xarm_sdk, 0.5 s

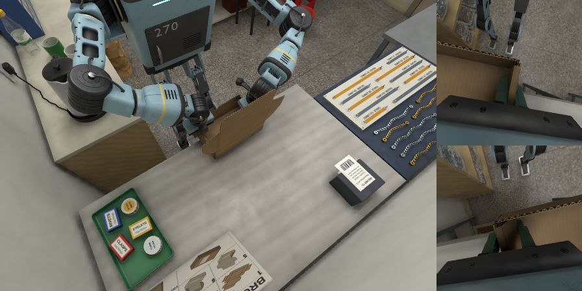R 399 -106 27, -16 0 -99, -5 100 1, 34. L 387 126 23, -42 -2 -91, -6 100 0, 9. Base. Camera 863 -266 816, -41 22 -88, 51 86 -3
right.set_servo_cartesian([398.8, -106.2, 27.1, 179.7, -9.4, -177.3])
right.set_gripper_position(262)
left.set_servo_cartesian([387.4, 126.2, 22.9, 179.8, -24.6, -176.6])
left.set_gripper_position(69)
base.move(0.0, 0.0, 0.0)

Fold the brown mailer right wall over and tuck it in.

right.set_servo_cartesian([399.0, -115.8, 28.1, 179.8, -10.1, -177.1])
right.set_gripper_position(99)
left.set_servo_cartesian([384.6, 125.3, 18.9, 179.9, -26.8, -177.4])
left.set_gripper_position(0)
base.move(0.0, 0.1, 0.0)
